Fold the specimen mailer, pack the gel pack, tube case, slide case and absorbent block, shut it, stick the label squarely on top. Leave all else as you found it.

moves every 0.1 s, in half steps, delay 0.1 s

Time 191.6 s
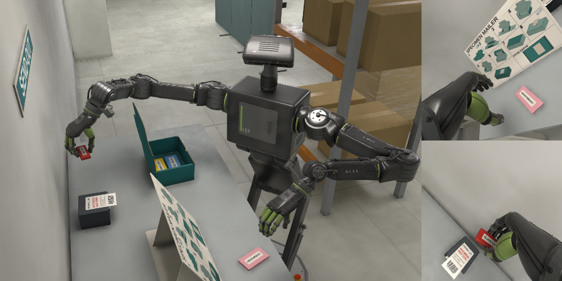C532 R384700560497600499414497449029t515521625i521565626m505565626r488563622l473562609e425679638 L544738499486597480589521541073t515497625i521410626m504409625r487409621l472407608e651698526

B456497419
B456497418
B457497419
B457497421
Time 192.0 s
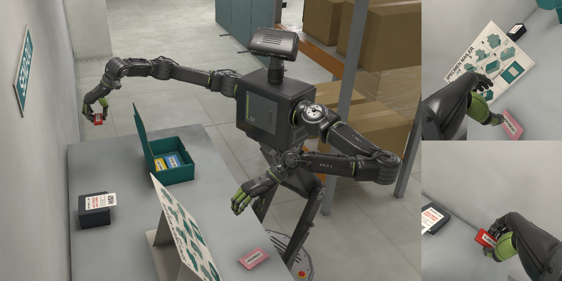C532 R384700621497600499404497472029t515521625i521565626m505565626r488563622l473562609e443679685 L524738522482597484596521518073t515497625i521410626m504409625r487409621l472407608e635698522

B459497423
B461497427
B463497432
B466496438
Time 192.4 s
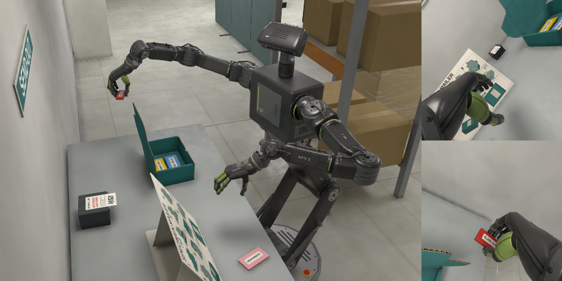C532 R398700674497600500400497494029t515521625i521565626m505565626r488563622l473562609e470679725 L512738546479597488598521496073t515497625i521410626m504409625r487409621l472407608e618698521

B470497444
B474497451
B478498459
B483498468
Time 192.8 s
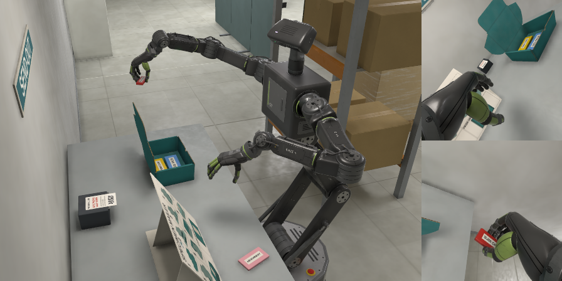C532 R415700711497600500401497510029t515521625i521565626m505565626r488563622l473562609e496679749 L506738565477597492596521480073t515497625i521410626m504409625r487409621l472407608e607698523

B488498477
B492499486
B497500494
hold
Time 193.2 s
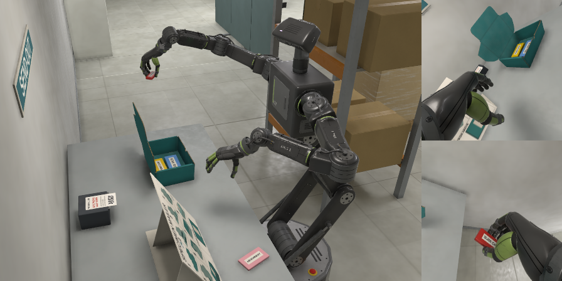C532 R423700723497600500401497516029t515521625i521565626m505565626r488563622l473562609e508679759 L505738573477597493594521474073t515497625i521410626m504409625r487409621l472407608e602698525

hold
hold
hold
hold
